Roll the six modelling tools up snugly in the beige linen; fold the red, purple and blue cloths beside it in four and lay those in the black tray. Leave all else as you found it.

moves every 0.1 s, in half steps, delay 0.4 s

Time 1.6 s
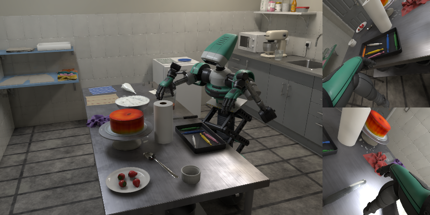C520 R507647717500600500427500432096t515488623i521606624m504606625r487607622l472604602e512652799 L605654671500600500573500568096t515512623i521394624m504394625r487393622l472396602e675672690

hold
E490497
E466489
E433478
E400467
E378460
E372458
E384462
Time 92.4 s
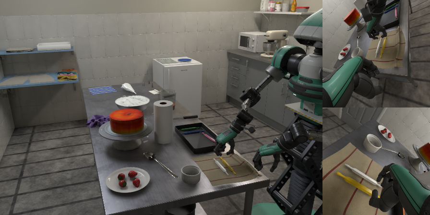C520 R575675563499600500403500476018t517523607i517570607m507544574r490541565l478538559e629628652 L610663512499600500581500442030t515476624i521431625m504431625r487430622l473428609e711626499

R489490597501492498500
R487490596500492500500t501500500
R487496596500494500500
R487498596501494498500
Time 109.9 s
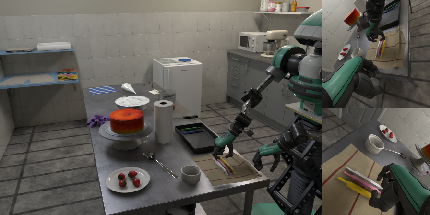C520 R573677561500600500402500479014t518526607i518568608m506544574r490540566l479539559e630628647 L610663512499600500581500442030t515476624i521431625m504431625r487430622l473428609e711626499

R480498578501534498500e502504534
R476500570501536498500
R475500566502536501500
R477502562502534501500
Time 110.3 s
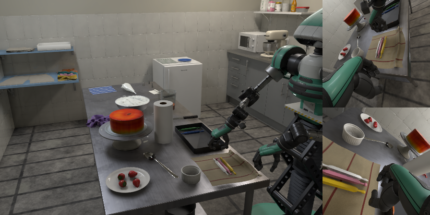C520 R570674579499600499400499501014t518526607i518568608m506544574r490540566l479539559e631630659 L610663512499600500581500442030t515476624i521431625m504431625r487430622l473428609e711626499

R478500564500536500500
R480500563501536498500
R482500564501536498500
R480500563500536500500
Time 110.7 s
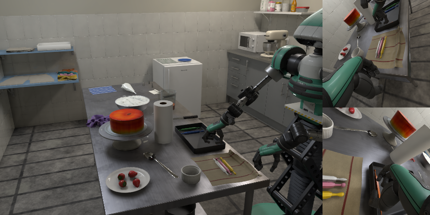C520 R566674593499600499403500526014t518526607i518568608m506544574r490540566l479539559e631631663 L610663512499600499581500442030t515476624i521431625m504431625r487430622l473428609e711626499

R478500564502536501500
R476500564502536501500e493492508
R474500563500536500500
R476500564500536500500
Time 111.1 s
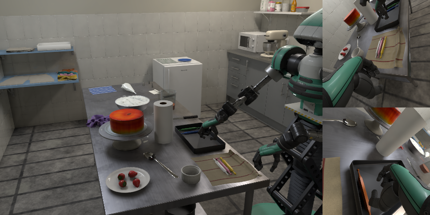C520 R561674607500600499413501550014t518526607i518568608m506544574r490540566l479539559e632631666 L610663512499600499581500442030t515476624i521431625m504431625r487430622l473428609e711626499

R478500564500534500500
R478500564500534500500
R478500564500536500500
R479500561503534499500
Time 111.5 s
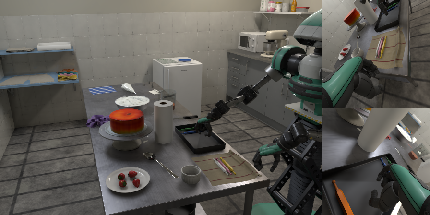C520 R556674620500600499429500571014t518526607i518568608m506544574r490540566l479539559e631630667 L610663512499600499581500442030t515476624i521431625m504431625r487430622l473428609e711626499

R480504559503530499500
R481508555500526500500
R483512549500522500500
R484514539500516500500
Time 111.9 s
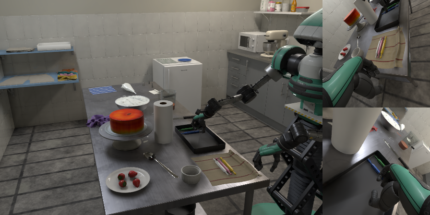C520 R552674634500600499450501586014t518526607i518568608m506544574r490540566l479539559e630628668 L610663512499600499581500442030t515476624i521431625m504431625r487430622l473428609e711626499

R485514527502510501500
R490510518
R495508511500504500500
R498504508
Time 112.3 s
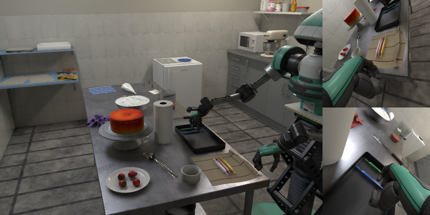C520 R548677644500600499466501594014t518526607i518568608m506544574r490540566l479539559e628627668 L610663512499600499581500442030t515476624i521431625m504431625r487430622l473428609e711626499

hold
hold
hold
R499506502
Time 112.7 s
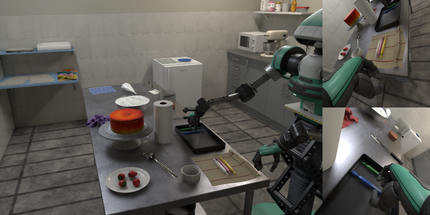C520 R546679648500600499470501595014t518526607i518568608m506544574r490540566l479539559e627626667 L610663512499600499581500442030t515476624i521431625m504431625r487430622l473428609e711626499

R499514504502504501500
R498522506502506501500
R496524507500506500500
R496522505500504500500
R499516502
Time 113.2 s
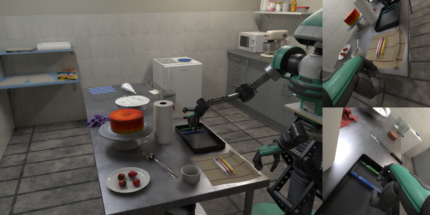C520 R545680649500600500471500596014t518526607i518568608m506544574r490540566l479539559e627626667 L610663512499600499581500442030t515476624i521431625m504431625r487430622l473428609e711626499

R500512500
R500510500
hold
hold
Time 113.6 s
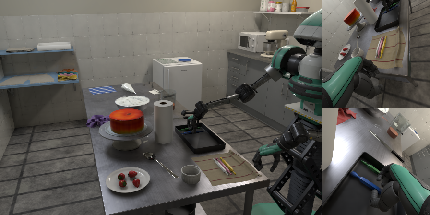C520 R545685650500600500474500597014t518526607i518568608m506544574r490540566l479539559e627626664 L610663512499600499581500442030t515476624i521431625m504431625r487430622l473428609e711626499

R502500501
hold
hold
R500500500
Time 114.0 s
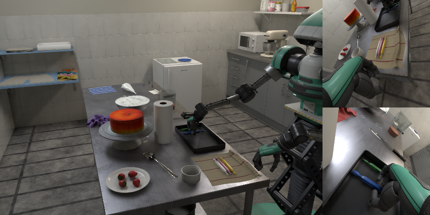C520 R545686649500600500474500597014t518526607i518568608m506544574r490540566l479539559e627626664 L610663512499600499581500442030t515476624i521431625m504431625r487430622l473428609e711626499

R500502500
hold
R500502500
R500502500
R500502500
R500502500
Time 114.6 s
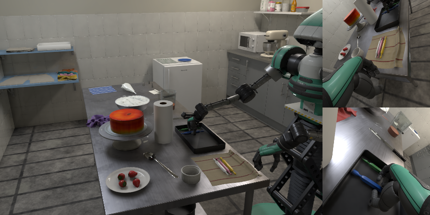C520 R545687650500600500474500597014t518526607i518568608m506544574r490540566l479539559e627626664 L610663512499600499581500442030t515476624i521431625m504431625r487430622l473428609e711626499

hold
hold
Rt499500500i499500501
Rt500505500i500496501
hold
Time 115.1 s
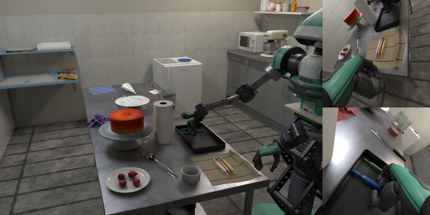C520 R545687650500600500474500597014t518526606i517568607m506544574r490540566l479539559e627626664 L610663512499600499581500442030t515476624i521431625m504431625r487430622l473428609e711626499

Ri500495500
Rt500502500i501495500
Ri501495500
R500502500t500501500i501495500
Rt500498500i499500500
Rt500501499i500499499m500500499r500500499l500501499
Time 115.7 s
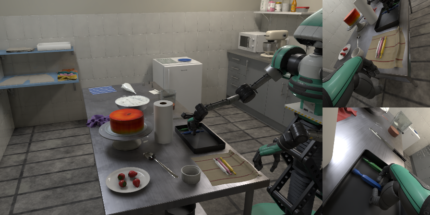C520 R545687650500600500474500597006t518531606i518562607m506544574r490540566l479539559e627626664 L610663512499600499581500442030t515476624i521431625m504431625r487430622l473428609e711626499

Rt500503498i500498499m500500497r500500497l501500497
Rt500504498i500497499l501501497
Rm500500497r500500497
Ri500496499m500500497r500500497l501500498
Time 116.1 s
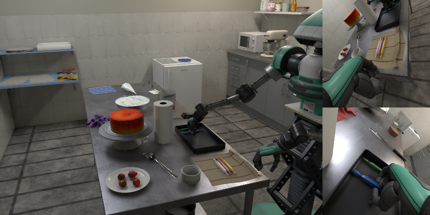C520 R545687650500600500474500597006t517531606i518560607m506544574r490540566l478539559e627626664 L610663512499600499581500442030t515476624i521431625m504431625r487430622l473428609e711626499

Rt500502499m500500497l500500498
Rm500500497r500500497l500500498
Ri501496499m500500497l500501498
R500500500
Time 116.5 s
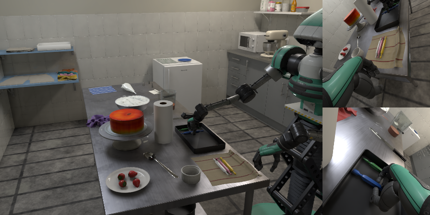C520 R545687650500600500474500597004t518533605i518560607m507544570r490540562l479540556e627626664 L610663512499600499581500442030t515476624i521431625m504431625r487430622l473428609e711626499

R500498500m500501498r500501498l500501499
R500494500
R500490500
R500484500m500500499r500501499l500501499
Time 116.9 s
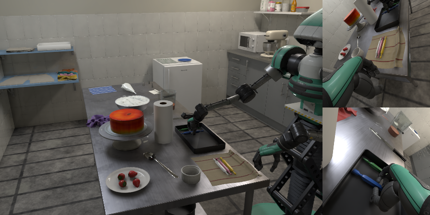C520 R545687650500600500474500597004t518533606i519560607m507544566r490540559l479540553e627626664 L610663512499600499581500442030t515476624i521431625m504431625r487430622l473428609e711626499

R501478498
R503472497
R505468497
R507468492500498500500
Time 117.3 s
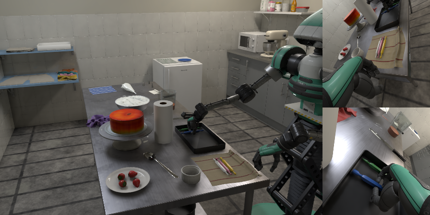C520 R545685649500600500474500597004t518533606i519560608m507545565r490542558l478541552e627626664 L610663512499600499581500442030t515476624i521431625m504431625r487430622l473428609e711626499

R510470482500494500500
R513476471500486500500
R515484459500480500500
R516492448500474500500
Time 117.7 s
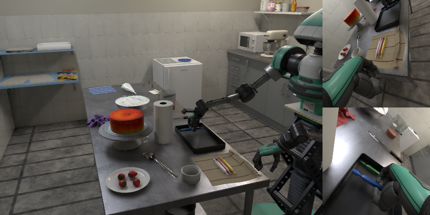C520 R546679648500600500473500596004t518533606i519560608m507545564r490542557l478542552e627626666 L610663512499600499581500442030t515476624i521431625m504431625r487430622l473428609e711626499

R517496440500470500500
R517498440500468500500
R518498441500468500500
R518500441500468500500
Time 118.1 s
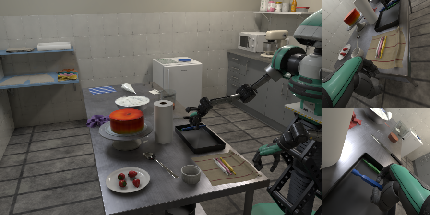C520 R549676640500600500461500592004t518533606i519560608m507545564r490542557l478542552e629628667 L610663512499600499581500442030t515476624i521431625m504431625r487430622l473428609e711626499

R519498439500468500500e503502499
R519498439500468500500
R520496441498468499500
R521498439498468499500
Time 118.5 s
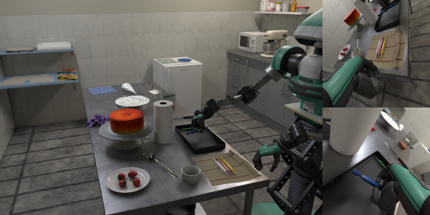C520 R552675628499600500441499580004t518533606i519560608m507545564r490542557l478542552e631630666 L610663512499600499581500442030t515476624i521431625m504431625r487430622l473428609e711626499

R520498437500468500500
R520500437500468500500
R519498439498468499500
R519498439498468499500
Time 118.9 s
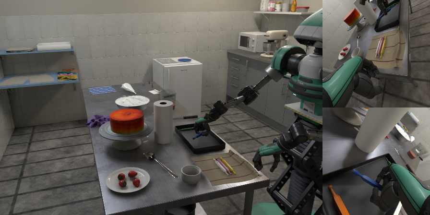C520 R556675615499600500424500564004t518533606i519560608m507545564r490542557l478542552e631631665 L610663512499600499581500442030t515476624i521431625m504431625r487430622l473428609e711626499

R518498441500468500500t501501500
R519498439500466500500
R518496441500468500500e495494490
R521496439500468500500
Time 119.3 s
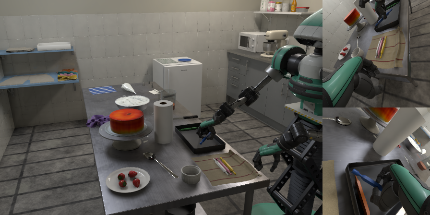C520 R561675602500600500411500545004t518533606i519560608m507545564r490542557l478542552e632631662 L610663512499600499581500442030t515476624i521431625m504431625r487430622l473428609e711626499

R519496439498468499500
R519498439498468499500
R518502441500468500500
R519504439500468500500t500504498i501496498
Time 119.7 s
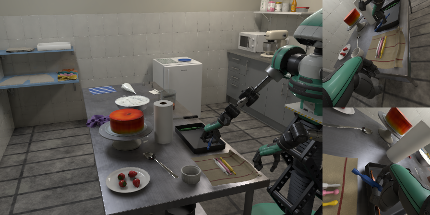C520 R565674589500600501403500523004t519532607i519559607m507545564r490542557l478542552e631630659 L610663512499600499581500442030t515476624i521431625m504431625r487430622l473428609e711626499

R519504439500470500500
R521504439497472501500
R521506439497476501500
R521510439498480499500e497492468
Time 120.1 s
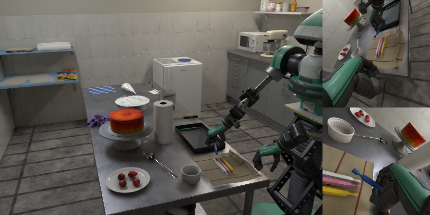C520 R569675575500600501400500496004t518532607i519559607m507545564r490542557l478542552e631630654 L610663512499600499581500442030t515476624i521431625m504431625r487430622l473428609e711626499

R518512443500482500500
R515516450500484500500
R514518460500488500500
R511520472
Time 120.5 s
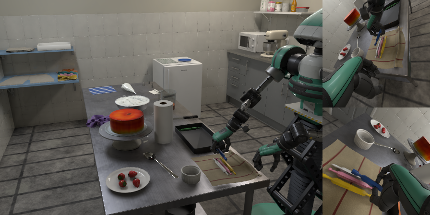C520 R573676563500600500402500481004t518532607i519558607m507545564r490542557l478542552e631629647 L610663512499600499581500442030t515476624i521431625m504431625r487430622l473428609e711626499

R507518483
R503514490498498499500
R501510496
R500506500
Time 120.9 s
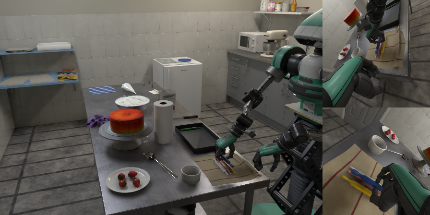C520 R576681554500600501404500473004t518532607i519558607m507545564r490542557l478542552e632628641 L610663512499600499581500442030t515476624i521431625m504431625r487430622l473428609e711626499

hold
hold
hold
R502502501499502502500i499497500
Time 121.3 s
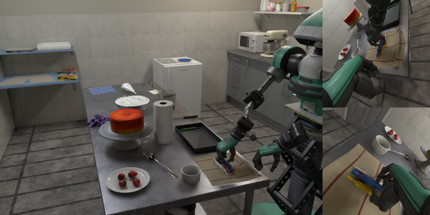C520 R576683553500600500404500472004t518532607i519558607m507545564r490542557l478542552e632628640 L610663512499600499581500442030t515476624i521431625m504431625r487430622l473428609e711626499

R504504501501504503500
hold
hold
hold
R500500500t500502499i500498499
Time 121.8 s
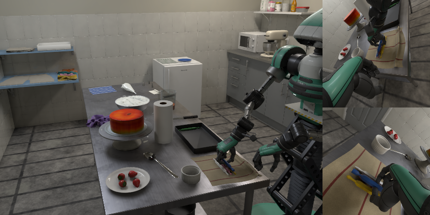C520 R576683554499600500404499473004t518533607i518559608m507545564r490542557l478542552e633629640 L610663512499600499581500442030t515476624i521431625m504431625r487430622l473428609e711626499

Rt500499500i500499500
Ri500501500
Rt500498500i500502500
Rt500498500i500503500
Rt500497500i499505500m500500501r500500501l500500501
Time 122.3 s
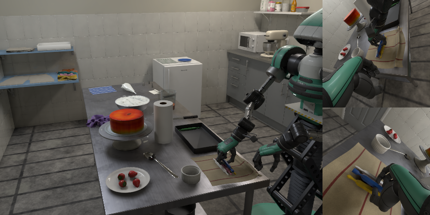C520 R576683554499600501404499474005t518532607i518559608m507545564r490542557l478542552e633629639 L610663512499600499581500442030t515476624i521431625m504431625r487430622l473428609e711626499

Ri499505500m500499505r500499504
Rt499499499m500500506l501497503
Rm500500506l500499503
Rm500500505r500500502l500499502
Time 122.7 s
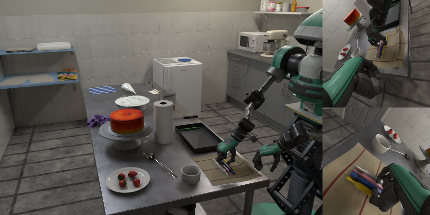C520 R576683554499600500404499474009t518529607i518562608m507545564r490542557l478542552e633629639 L610663512499600499581500442030t515476624i521431625m504431625r487430622l473428609e711626499

Rr500500502l500500502
Rr500500502
Rm500500501r500500502l500500502
Rr500500502
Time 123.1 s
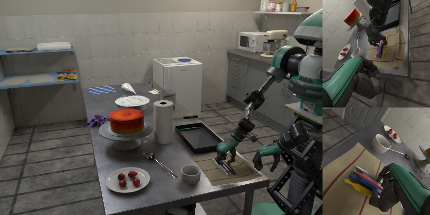C520 R576683554499600500404499474011t517528606i517566608m507544572r490541561l478540555e633629639 L610663512499600499581500442030t515476624i521431625m504431625r487430622l473428609e711626499

Rr500500502l500500502
R502496501t499494501i499505499
R502492501t499489502i499510499r500499501l501500501
R499486504500502500500t498488504i498515505
R497478510t497485511i498517514l501499501
R495472524498506499500t499485515i499514516
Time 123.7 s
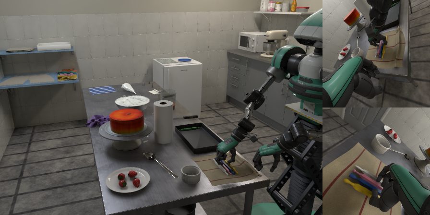C520 R576683554499600501404499474013t517527606i517567608m507544574r490541565l478540559e633629640 L610663512499600499581500442030t515476624i521431625m504431625r487430622l473428609e711626499

R491470541499512497500t502481513i500515511
R487472561501518498500t501484506i500514503
R484474577501524498500t501490501i500509500e492504552
R481482588500528500500t499496500
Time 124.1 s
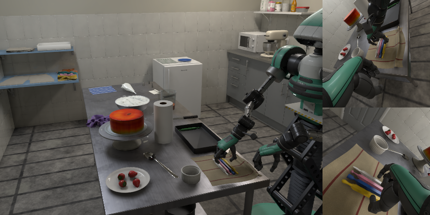C520 R576679556499600500403499476042t515509618i515588621m507544574r490540566l479539560e632629642 L610663512499600500581500442030t515476624i521431625m504431625r487430622l473428609e711626499

R478488592501530498500t499498500
R479492588501530498500
R479494579501532498500
R477496573502534501500
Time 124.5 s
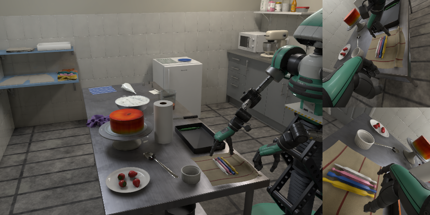C520 R573674571500600499400500492065t516493624i515602625m507544574r490540566l479539560e631630653 L610663512499600500581500442030t515476624i521431625m504431625r487430622l473428609e711626499

R477498568502536501500
R477500566502536501500e497496518
R477500566501536498500
R475500566501536498500
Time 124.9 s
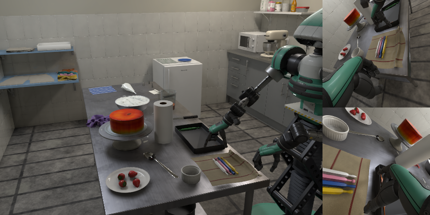C520 R568672588500600499401500515065t515492624i515602625m507544574r490540566l479539560e632632661 L610663512499600500581500442030t515476624i521431625m504431625r487430622l473428609e711626499

R475500568500538500500
R475500568502536501500
R477500568502536501500
R477500568500536500500
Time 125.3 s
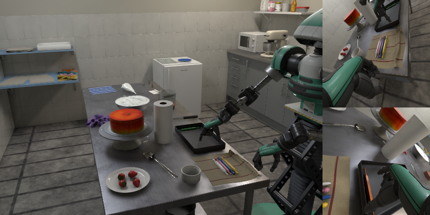C520 R563672602501600499408501540065t515492624i515602625m507544574r490540566l479539560e632631665 L610663512499600499581500442030t515476624i521431625m504431625r487430622l473428609e711626499

R477502568500536500500
R477502568502536501500
R477500568503536499500e489490507
R475498568500536500500e487488508
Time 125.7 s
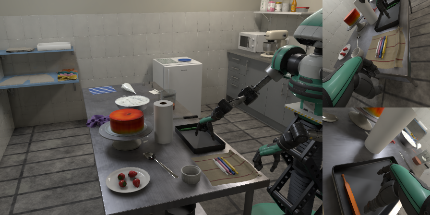C520 R558673616500600499422501563065t515492624i515602625m507544574r490540566l479539560e632631667 L610663512499600499581500442030t515476624i521431625m504431625r487430622l473428609e711626499

R477496568500536500500
R477498566500534500500
R478500564502532501500
R480504559502528501500
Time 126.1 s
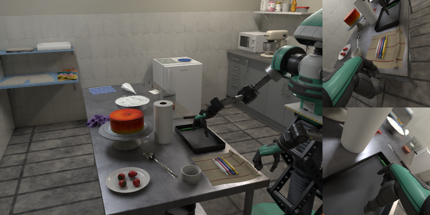C520 R553673630500600499441501581065t515492624i515602625m507544574r490540566l479539560e631630669 L610663512499600499581500442030t515476624i521431625m504431625r487430622l473428609e711626499

R484510552500522500500
R486512544500516500500
R489512534500512500500
R492508527502508501500
